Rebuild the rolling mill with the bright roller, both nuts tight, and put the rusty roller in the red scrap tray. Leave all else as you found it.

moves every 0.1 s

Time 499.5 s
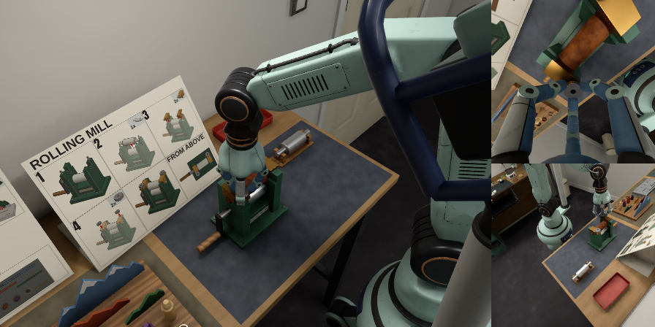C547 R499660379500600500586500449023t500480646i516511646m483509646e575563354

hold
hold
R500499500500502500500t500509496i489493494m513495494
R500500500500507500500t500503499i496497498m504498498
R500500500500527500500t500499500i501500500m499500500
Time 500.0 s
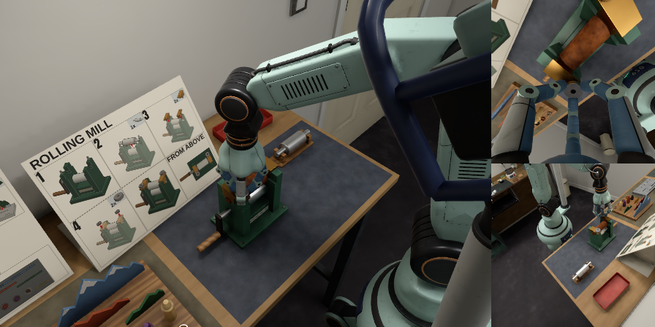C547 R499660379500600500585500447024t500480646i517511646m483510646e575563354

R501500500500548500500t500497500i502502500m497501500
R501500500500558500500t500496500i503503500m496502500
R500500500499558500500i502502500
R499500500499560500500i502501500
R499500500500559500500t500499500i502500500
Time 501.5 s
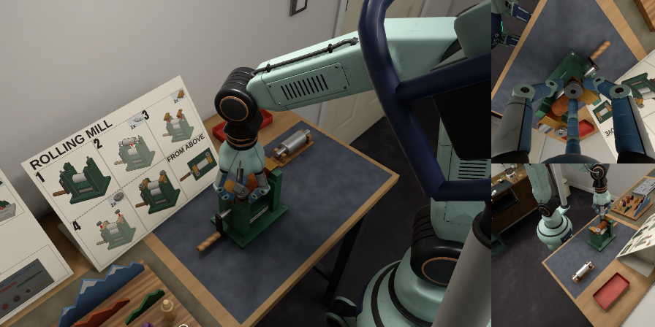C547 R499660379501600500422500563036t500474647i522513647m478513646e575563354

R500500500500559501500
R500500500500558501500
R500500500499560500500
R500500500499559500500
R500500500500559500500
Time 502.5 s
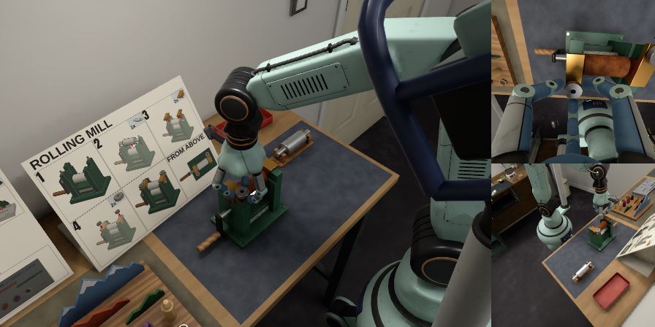C547 R499660379500600500595500532036t500474647i522513647m478513646e575563354

R500501500500534500500
R500500500500512500500
hold
hold
R500500500500498500500t500505500i496497500m504498500
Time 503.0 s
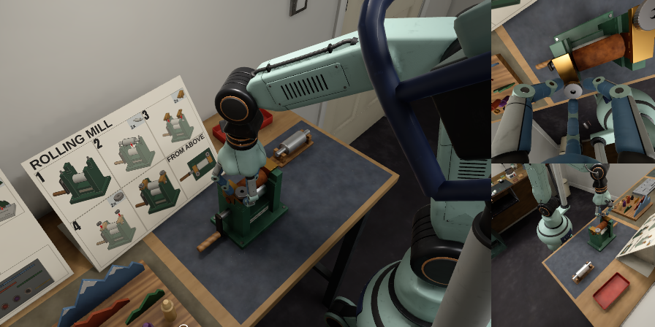C547 R499660379500600500599500490036t500474647i522513647m478513646e575563354

R500500500500497500500
R500500500500497500500t500505500i496497500m504498500
R500500500500492500500i496497500m504498500
R500500500500472500500t500499500i499500500m504497500
R500500500500452500500t500504498i496497498m504498498
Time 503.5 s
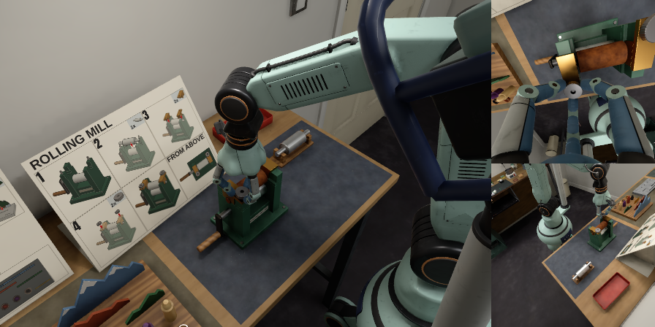C547 R499660379500600500599500512027t500478647i519511647m481510647e575563354

R500500500500444500500t500509496i490494495m510495495
R500500500500442500500t500514494i485489491m516493491
R500500500500441500500i484489491m516493491
R500500500500441500500m516493492
R500499500500441501500t500512495i486489492
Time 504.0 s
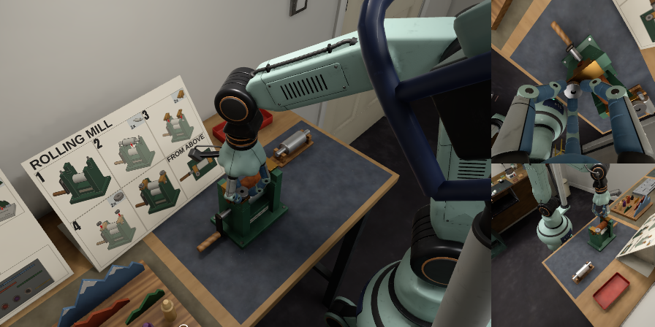C547 R499661379501600500535500594024t500480646i517511646m483509646e575563354

R500499500500441501500
R500499500501441500500
R500499500501441500500
R500499500500442500500
R500499500500441500500
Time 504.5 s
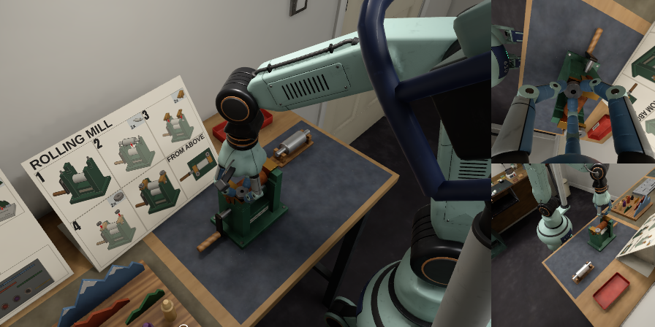C547 R499660379500600500431500573024t500481646i517511646m483509646e575562354

R500500500501440500500
R500499500501441500500
R500499499500441500500i486488492m516494493
R500500500500441500500
R500499500501441500500
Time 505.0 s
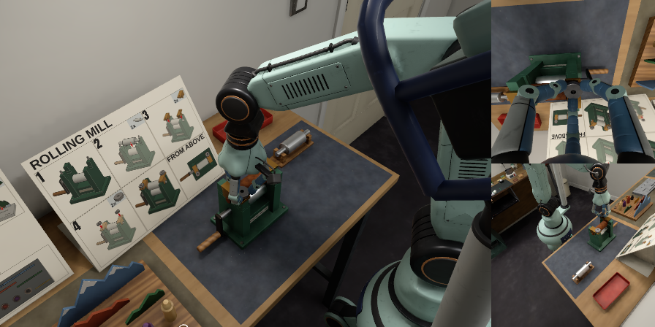C547 R499660379500600500405500469024t500481646i517510646m483510646e575562354

R500499499501442500500
R500500499500442500500
R500500499500441500500
R500499499501442500500
R501499500501442500500
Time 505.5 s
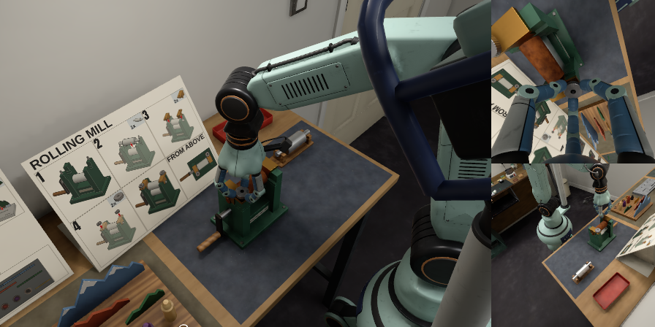C547 R499660379500600500485500401024t500480646i518510646m483510646e575562354

R501500500501441500500
R501500500500440500500
R501499500500441500500
R500500500501445500500
R500500500501465500500
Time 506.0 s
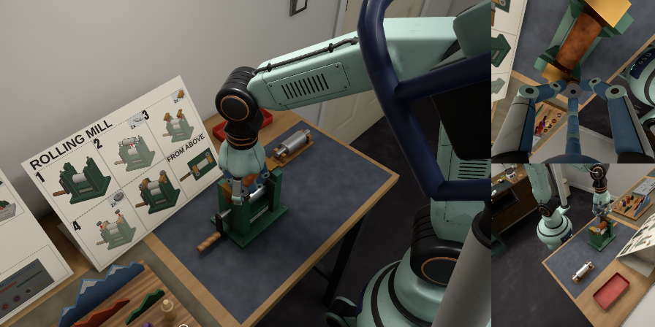C547 R499660379500600500581500442024t500480646i518510646m483510646e575562354

hold
hold
hold
R501500500500501500500t500506497i492494496m508497496
R501500500500506500500t500501500i499500500m501500500
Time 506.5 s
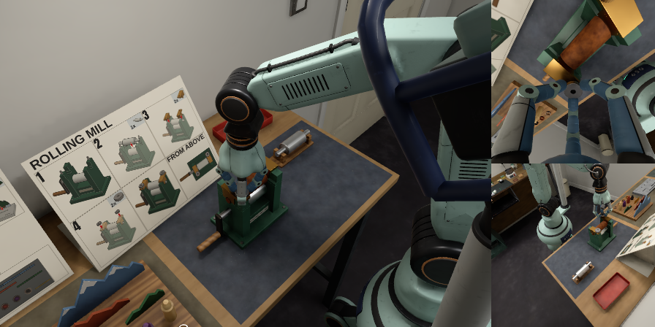C547 R499660379500600500586500449024t500480646i518510646m483510646e575562354

R500500500500524500500t500498500i502501500m498501500
R500500500499542500500t500496500i503502500m496502500
R500500500499550500500i503502500
R500500501500552500500
R500500500500553500500t500499500m498501500
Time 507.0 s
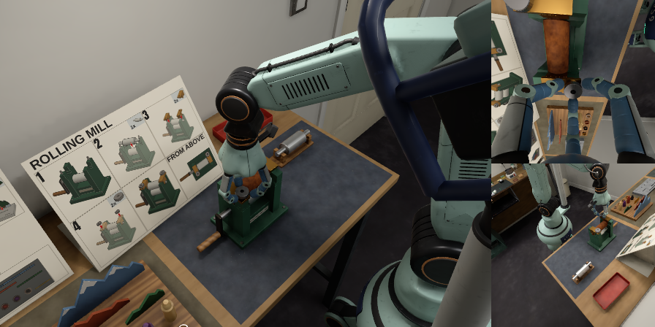C547 R499660379500600500521500402033t500475646i522512647m479512646e575562354

R500500500500553500500t500499500i501501500
R500500500499552500500t500499500
R500500500499553500500
R500500500500552500500
R500500500500552500500
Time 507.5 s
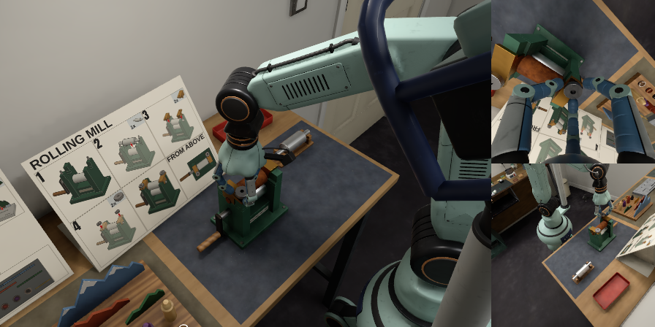C547 R499660379500600500430500429035t500474646i522513647m478513646e575562354

R500500500499552500500
R500500500499552500500
R500500500500552500500
R500500500500552500500
R500500500500552500500
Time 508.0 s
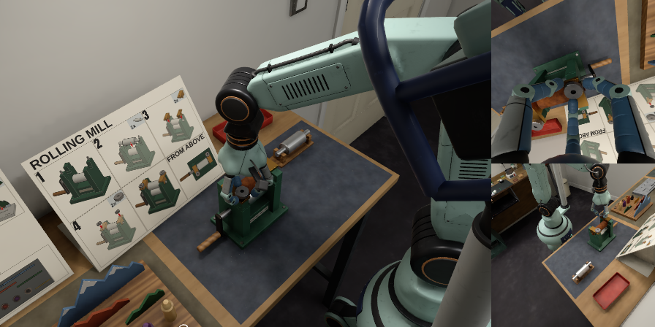C547 R499660379500600500402500519035t500474646i522513647m478513646e575562354

R500500500499548500500
R500500500499531500500
hold
hold
hold
Rt500505500i495498500m504498500
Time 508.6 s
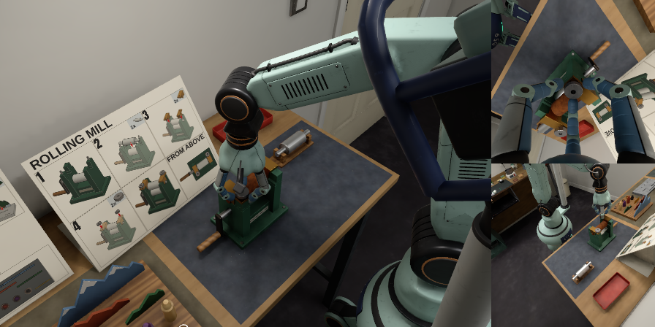C547 R499660379500600500416500554035t500475646i522513647m478513646e575563354

R500500500500498500500
R500500500500496500500i496498500
R500500500500492500500t500505500i496497500m504498500
R500500500501473500500t500501500i499499500m501500500
R500500500501452500500t500505498i493496497m506497497
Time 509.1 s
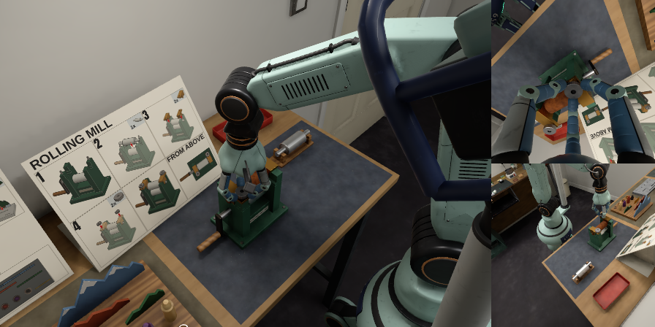C547 R499660379500600500406500535026t500479647i518511647m481511647e575562354

R500501500500443500500t500509496i487492493m513493494
R499501500500441500500t500513494i483489490m517491491
R500500500500440500500i485489491
R500500500500441500500i485490492
R500500500501440500500
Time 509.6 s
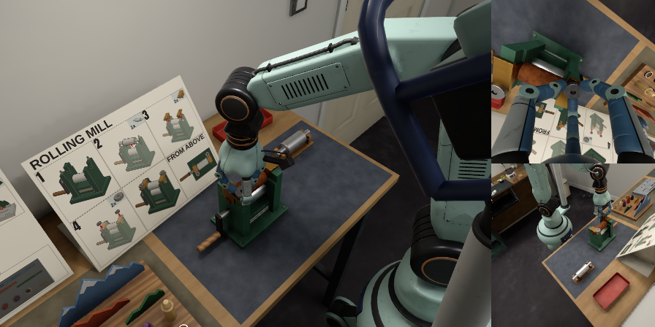C547 R499660379500600500435500424024t500480646i517510646m482509646e575563354

R500499500501441500500
R500499500500442500500m516493492
R500500500500440500500
R500500500501441500500
R500500500501440500500
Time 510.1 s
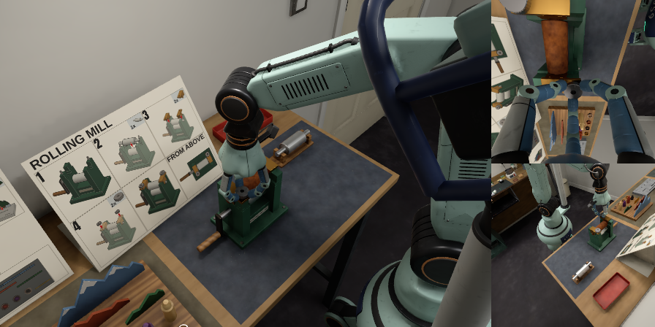C547 R499660379500600500540500409024t500480646i517510646m482510646e575563354

R500500500500440500500
R500499500500446500500
R500498500500466500500
R500497500500487500500
hold
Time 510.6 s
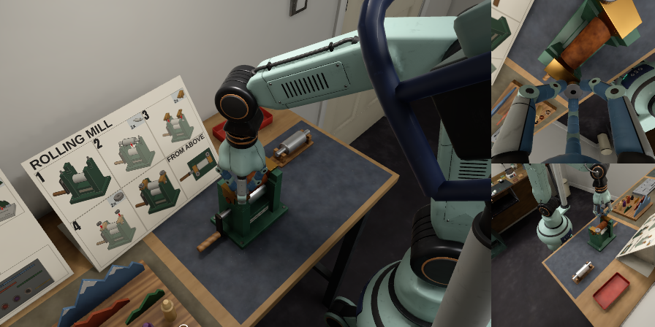C547 R499659379500600500587500451024t500480646i517510646m483510646e575562354

hold
hold
R500496499m514491492
R501491499500502500500
R504486496500511500500
R507486491500522500500
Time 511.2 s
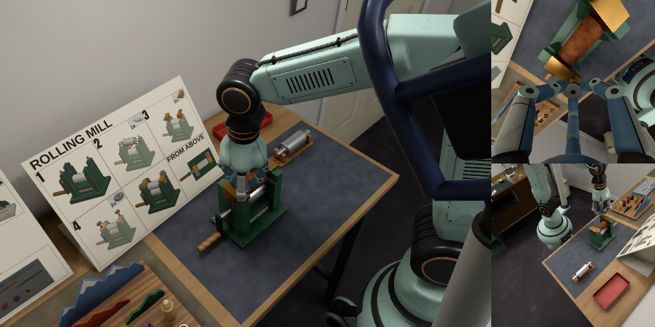C547 R500655378500600500581500441024t500480646i517510646m483510646e577562353

R511490487500536500500
R513497485500547500500
R514500484499552500500
R514501484499553500500
R514503484499553500500
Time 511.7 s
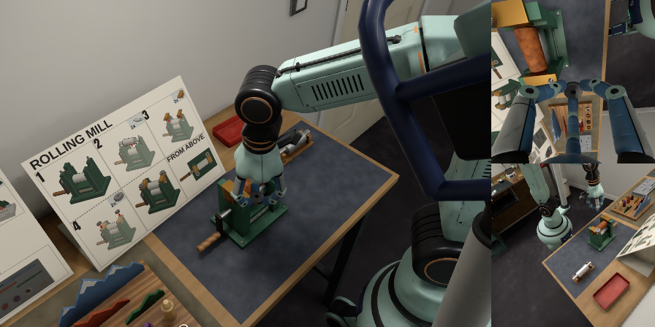C547 R507654369499600500503500400023t500480646i517510646m483510646e586561350

R513506485499552500500
R511510487499552499500
R508514490499552499500
R506518493499552500500
R504520495500553500500
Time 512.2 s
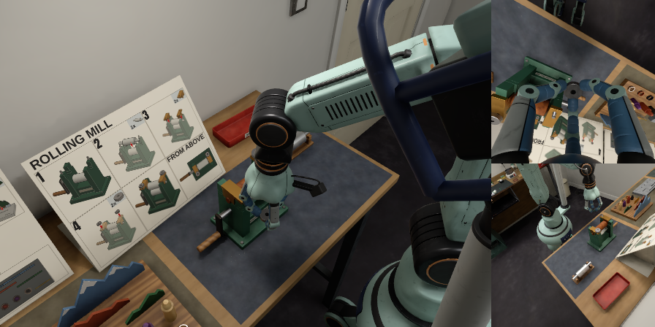C547 R512661364500600500418500443023t500480646i517510646m483510646e590560350

R502520498500553500500
R500520500499553500500
R500521500499552500500
R500522500500551500500
R500527500500544500500
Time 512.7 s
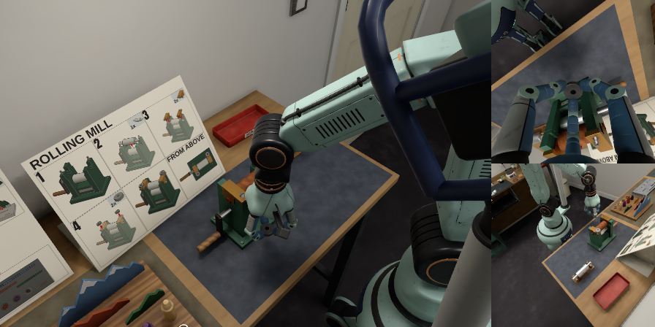C547 R512674363501600500407501536023t500480646i517510646m483510646e584561351

R500533500500534501500
R500540500500519501500
R500544500500507500500
R500540500
R500534500i484492492m514492493
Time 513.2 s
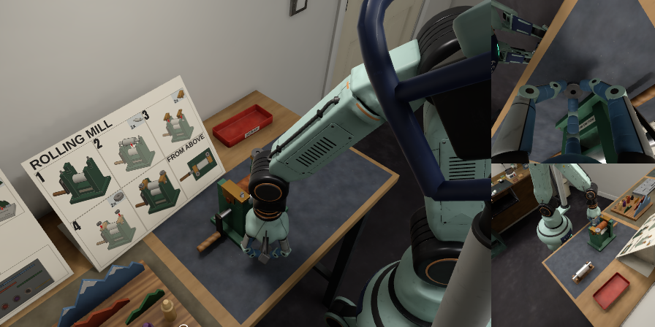C547 R512695363501600500419501558023t500480646i517510646m483510646e568564355

R500525500
R501518500
R500509500
hold
hold
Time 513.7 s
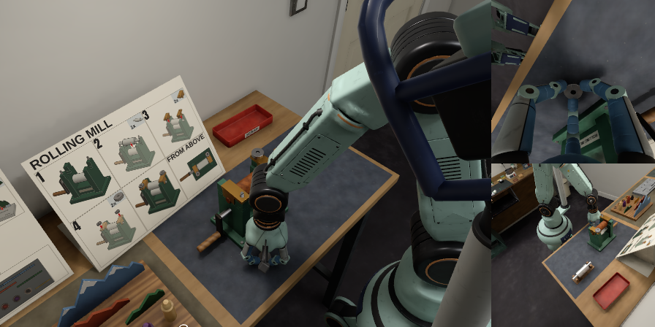C547 R512702363501600500418500558024t500480646i517510646m483510646e561567356

hold
Rt500510496i488493495m511494495
Rt500503499i496498499m504498499
Rt500499500i501500500m499500500
Rt500497500i502501500m497501500
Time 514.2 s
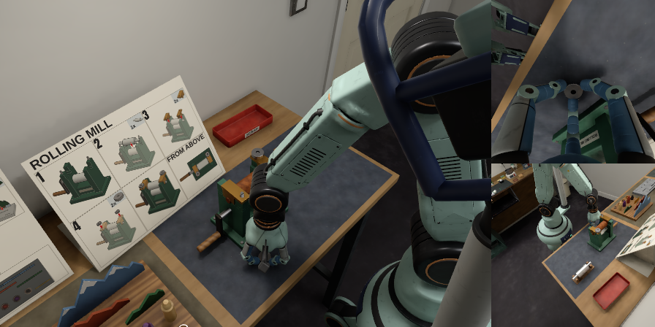C547 R512702363500600500418500558027t500479647i518511647m481511646e561567356

Rt500495500i504502500m496502500
Rt500491500i508505500m492505500
Ri507504500m494504500
hold
Rt500499500i502501500
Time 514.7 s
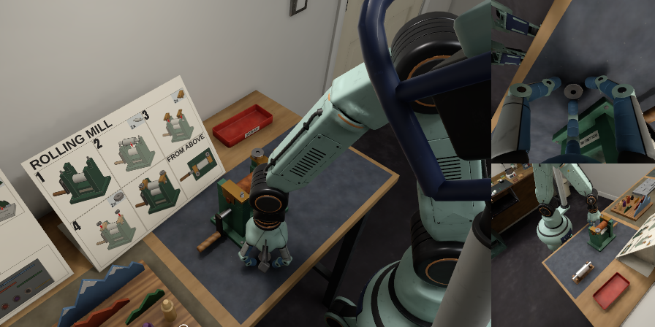C547 R512702363500600500418500558044t500470647i526515647m474515646e561567356

hold
R500497500
R500484500
R501468500
R501453500500501500500
R500445500500506500500
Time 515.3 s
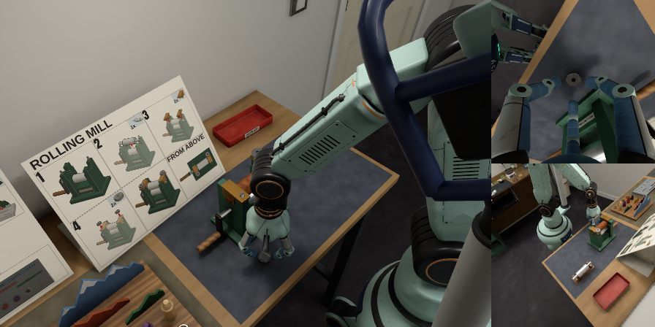C547 R512689363500600500419500558044t500470647i526515647m474515646e572563354

R500447500500525500500
R500452500499545500500
R500454500499555500500
R500455503499557499500
R498458513499558499500
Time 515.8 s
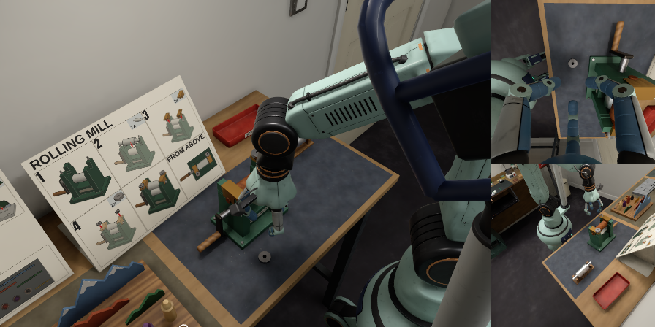C547 R512661364499600500485500599044t500470647i526515647m474515646e590560350

R497465523500556499500
R496476534500557499500
R496487542500557500500
R495495546500556500500
R495499547500556500500
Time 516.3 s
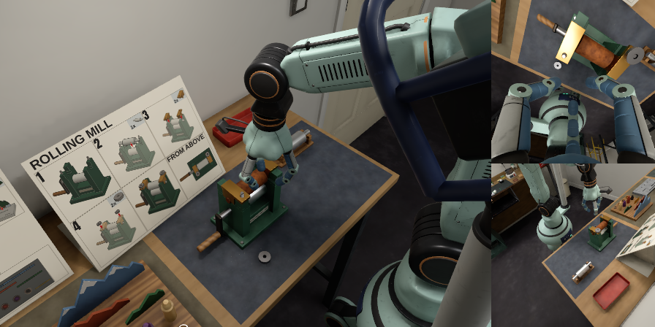C547 R510650383500600499579501561044t500470647i526515647m474515646e587560349

R495501546501556499500
R495501545501555499500
R496502543501552500500
R496504538501545500500
R497508526501528500500
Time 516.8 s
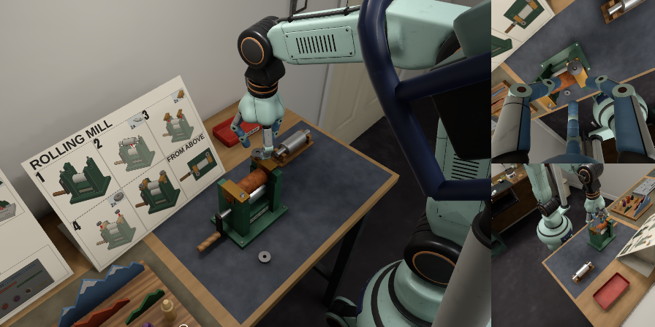C547 R508650406500600499595500468044t500470647i526515647m474515646e575563356

R498511514501512500500
R499508505501504500500
hold
hold
hold
hold
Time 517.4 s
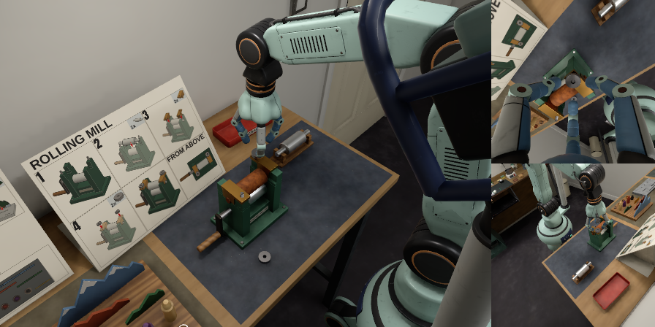C547 R508654410500600500590500457044t500470647i526515647m474515646e573564358

R500509501
R500517501500501500500
R500517501
R500512500
R500507500
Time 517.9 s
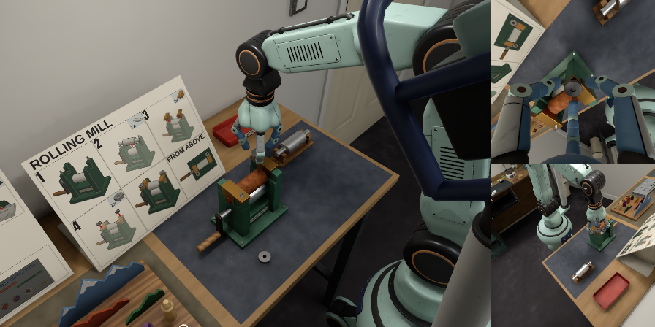C547 R508660410500600500590500456044t500470647i526515647m474515646e571564360

hold
hold
hold
Rt500505500i495497500m504498500
hold
Rt500505500m504498500
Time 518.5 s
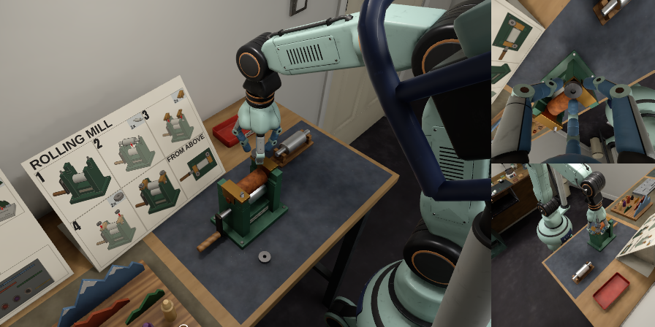C547 R508661410500600500590500456038t500474647i523514647m476514646e571564360

Rt500505500i495497500m504498500
Rt500505500i495497500m504498500
Rt500505500i495497500m504498500
Rt500505500i495497500m504498500
Rt500500499i499499500m504497500
Rt500504498i495497497m504497498
Rt500509496i488493494m510494495
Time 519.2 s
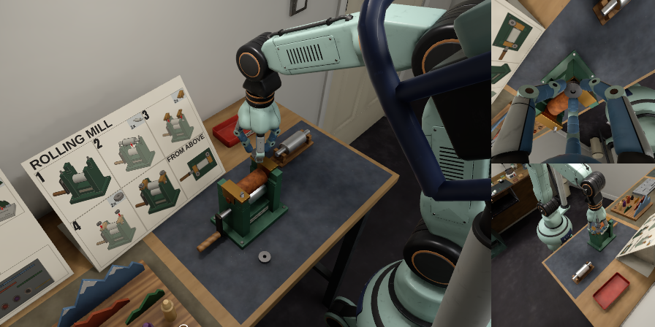C547 R508661410500600500590500456025t500480646i517510647m482510646e571564360

Rt500511496i487492493m511494494
Rt500510496
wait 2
R500500500500477500500
R500500500500454500500
R500499499500445500500m511494495
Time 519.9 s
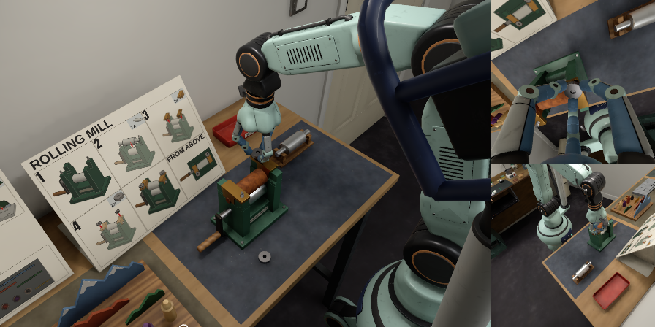C547 R508661410500600500600500499024t500480646i517510647m482510646e571564360

R500499499500445500500t500511495i486491492m513493493
R500500499501445500500t500512494i484490491m515492492
R500500499501445500500t500513494
R500499500500445500500
R500499500500445500500i484489491
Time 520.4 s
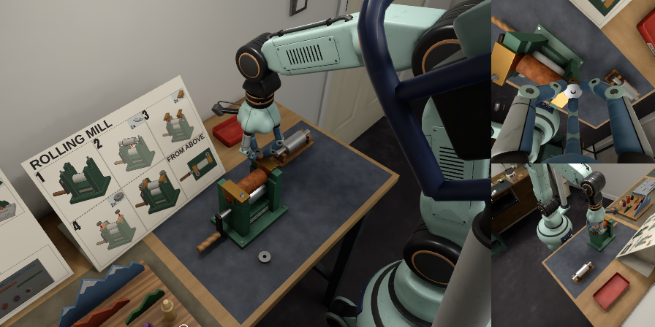C547 R507661410500600500551500586024t500481646i517510646m482510646e571564360

R501500500500445500500
R501499500500445500500
R500499500500445499500
R500499500501444500500
R500499500501444500500
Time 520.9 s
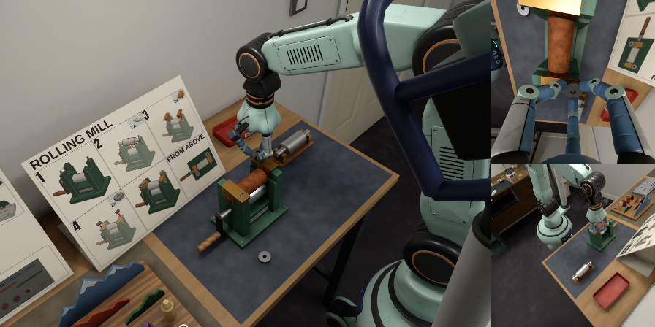C547 R508661410500600500450500587024t500481646i517510646m482510646e571564360

R500499500500445500500
R500500500500446500500
R500500500500446500500
R500499500501444499500
R500499500501445500500
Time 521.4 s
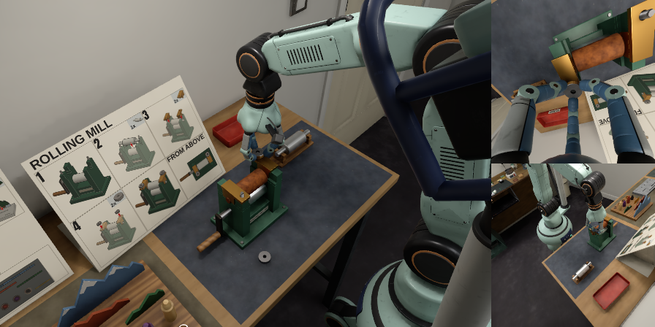C547 R508661410500600500401500512023t500481646i517510646m482510646e571564360

R500499500500445500500
R500500500500445500500
R499500500501444500500
R499499500501444500500
R499499500500445500500
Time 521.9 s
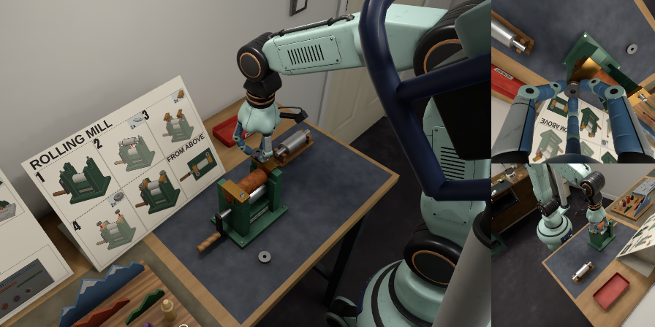C547 R508661410500600500448500414024t500480646i517510646m482510646e571564360

R499500500500444500500
R500500500501444500500
R500499499501445500500
R499499499500444500500
R499500500500449500500
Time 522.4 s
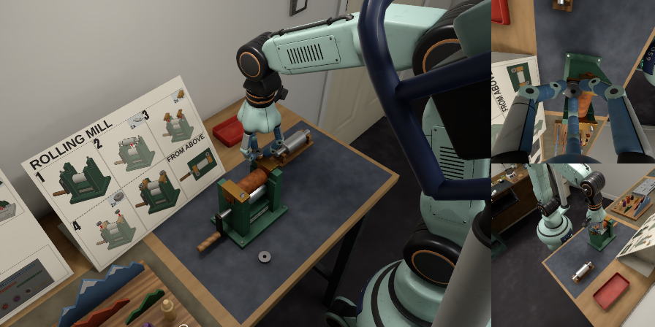C547 R508661410500600500548500412024t500481646i517509646m483510646e571564360

R500500500501468500500
R500499499500488500500
hold
Rt500511495i485491492m513493493
Rt500509496i488493494m511494495
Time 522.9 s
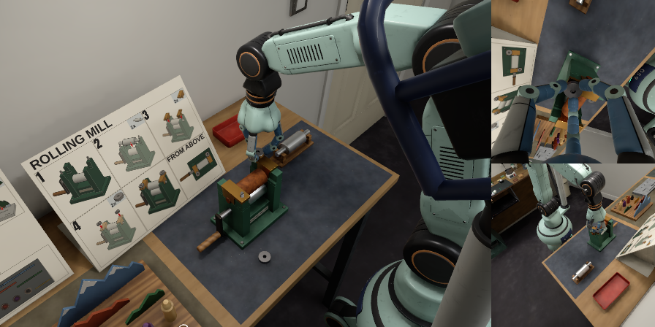C547 R508660410500600500564500423024t500480646i517509646m483510646e571564360

R500500499500502500500t500503499i496498499m504498499
R500500500500507500500t500499500i501501500m499501500
R500500500500527500500t500497500i503502500m497502500
R500500500500548500500t500496500i503502500m496502500
R500500500500558500500
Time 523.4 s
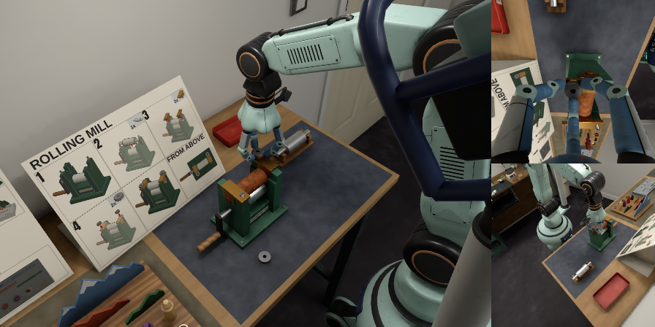C547 R508660410500600500529500404030t500477647i520511647m480512646e571564360

R500500500500558500500i502502500m499500500
R500500500499559500500t500499500m499500500
R500500500499559500500t500499500
R500500500500558500500
R500500500500558500500t500499500m499500500
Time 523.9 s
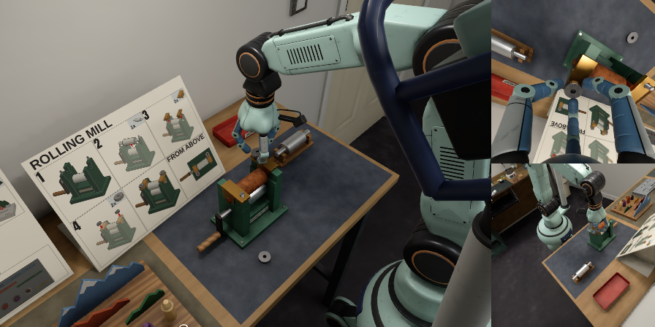C547 R508660410500600500420500440035t500475647i522513647m478513646e571564360

R500500500500559500500
R500500500500559500500
R500500500500559501500
R500500500499560501500
R500500500499559500500
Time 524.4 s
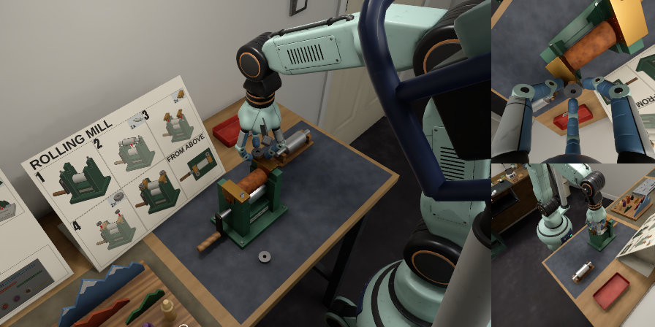C547 R508660410500600500407500537035t500474647i522513647m478513646e571564360

R500500500500558500500
R500501500500559500500
R500500500500559501500
R500500500500559501500
R500500500499559500500
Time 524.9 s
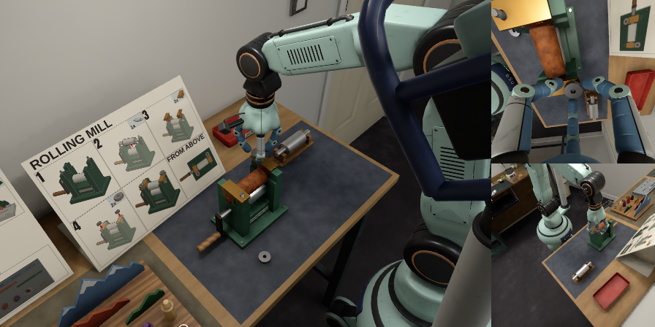C547 R508661410500600500503500600035t500474647i522513647m478513646e571564360

R500500500499559500500
R500500500500560500500
R500500500500559500500
R500500500500560500500
R500500500500559500500
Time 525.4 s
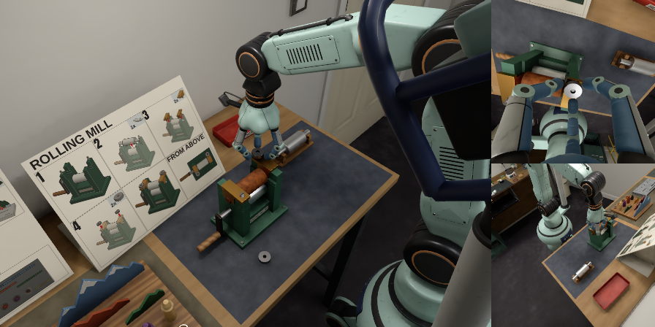C547 R508661410500600500592500540035t500474647i522513647m478513646e571564360

R500500500500559501500
R500500500500559501500
R500500500500555500500
R500500500500535500500
R500500500500513500500
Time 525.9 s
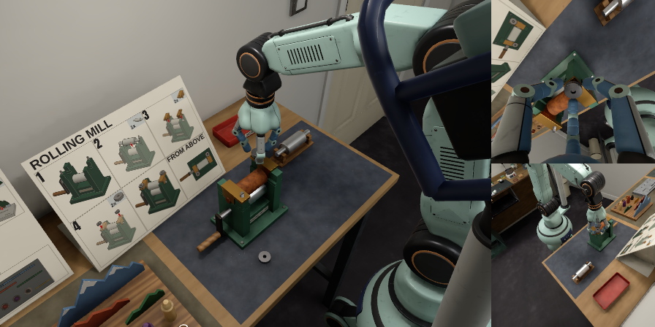C547 R508661410500600500590500456035t500474647i522513647m478513646e571564360

hold
hold
R500500500500498500500t500505500i495497500m504498500
R500500500500497500500
R500500500500497500500t500505500i495497500
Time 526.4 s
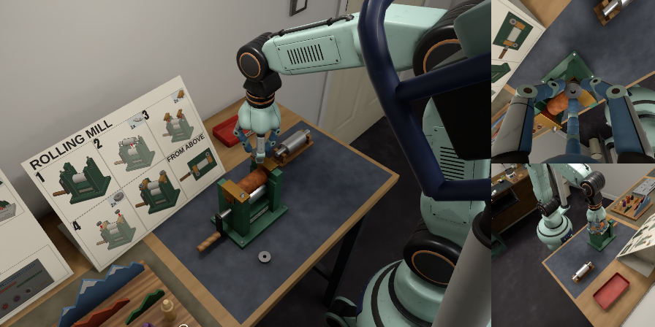C547 R508661410500600500591500458028t500478647i519511647m480511646e571564360

R500500500500492500500t500505500i495497499m504498500
R500500500500472500500t500501500i499500499m504498500
R500500500500452500500t500502499i496497498m502499499
R500500500500443499500t500507496i490493495m508496496
R500500500501442500500t500513494i484489492m514493492
